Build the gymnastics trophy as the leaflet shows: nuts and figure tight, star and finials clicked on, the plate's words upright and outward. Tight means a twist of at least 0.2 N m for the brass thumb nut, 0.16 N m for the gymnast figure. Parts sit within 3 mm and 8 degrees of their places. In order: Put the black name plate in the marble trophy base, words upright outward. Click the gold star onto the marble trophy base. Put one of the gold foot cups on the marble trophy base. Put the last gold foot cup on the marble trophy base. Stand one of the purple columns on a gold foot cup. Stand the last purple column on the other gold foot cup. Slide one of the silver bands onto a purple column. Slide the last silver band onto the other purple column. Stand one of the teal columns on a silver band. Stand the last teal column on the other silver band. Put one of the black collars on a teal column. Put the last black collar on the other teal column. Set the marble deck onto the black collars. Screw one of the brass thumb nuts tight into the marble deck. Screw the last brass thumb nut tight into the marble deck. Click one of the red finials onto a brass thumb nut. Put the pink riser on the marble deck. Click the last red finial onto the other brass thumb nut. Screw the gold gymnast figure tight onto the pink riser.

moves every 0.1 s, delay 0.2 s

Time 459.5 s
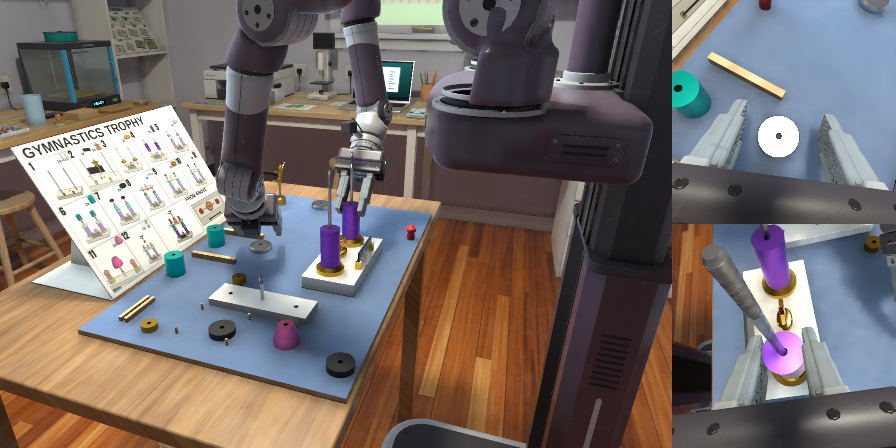C524 R505596477476571433406500534034e514487518 L458610486500571571600500500068e479504433

hold
R501499500
hold
R501498500
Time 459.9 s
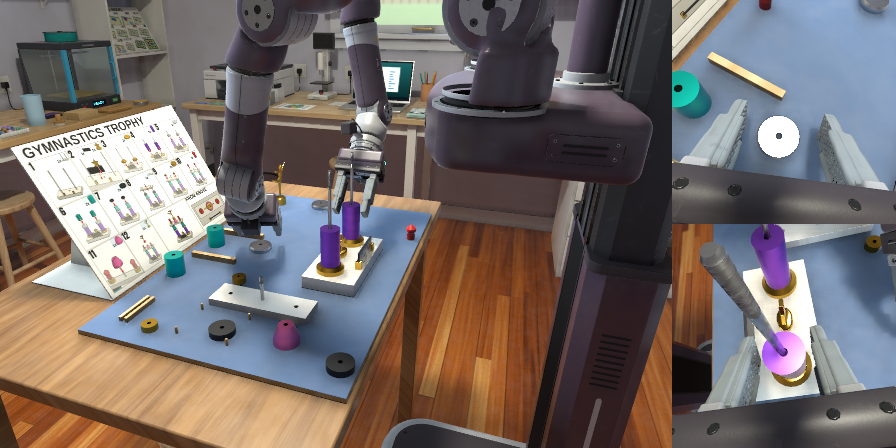C524 R505597477476571433406500534048e514487518 L458610486500571571600500500068e479504433

R502496501
R503494504
R503492508
R504491513
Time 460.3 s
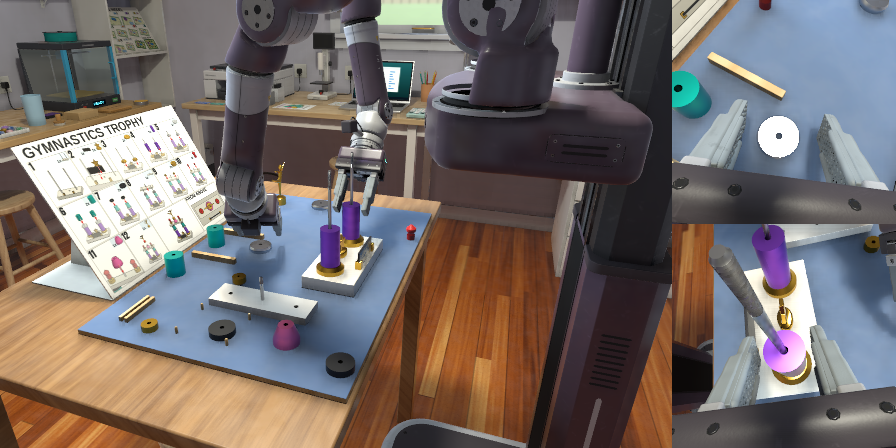C524 R505596477476571433406500534048e515486519 L458610486500571571600500500068e479504433

R504492520
R503493527
R499495533500501500520
R494498536501502500500
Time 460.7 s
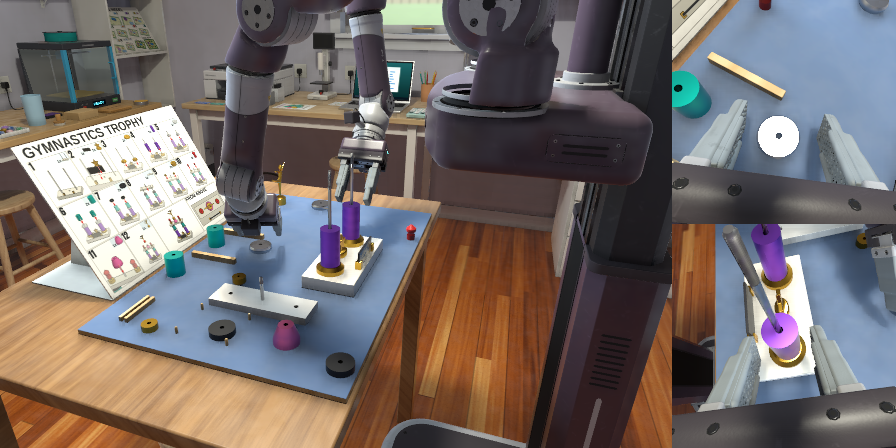C524 R506592484476571433406500534048e518483524 L458610486500571571600500500068e479504433

R490501538501503500500
R486502540500503500500
R484503541500504500500
R483504542500504500500
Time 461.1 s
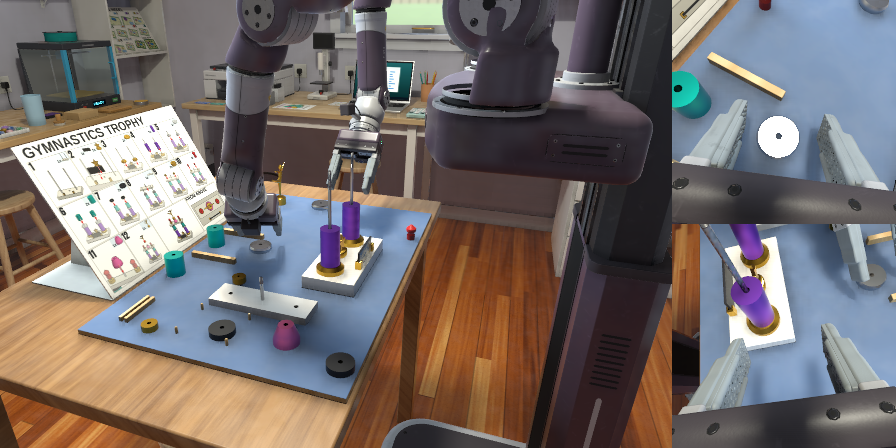C524 R504592498474571434407500537068e523482533 L458610486500571571600500500068e479504433

R483505542501504500500
R484506542501504500500
R485508540501504500500
R486511538501505500500
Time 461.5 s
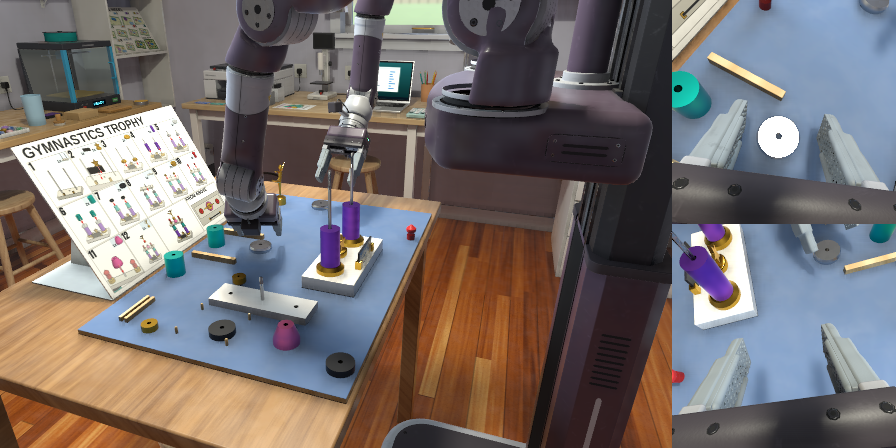C524 R497594516471570435409500542068e526486541 L458610486500571571600500500068e479504433

R488511532
R491510525500503501500
R492509519500503501500e500516508
R493509516501503500500
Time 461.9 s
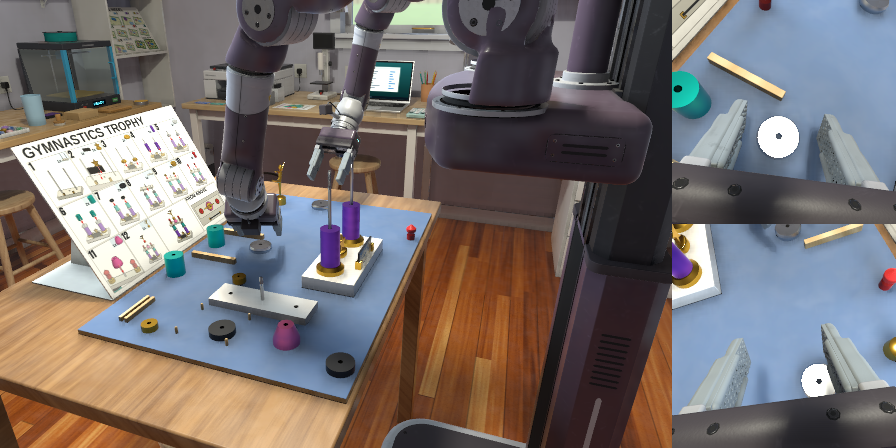C524 R491599534467571437412500547068e528494547 L458610486500571571600500500068e479504433

R495511511
R496513507501502501500
R497513504502502501500e497512504
R499513501
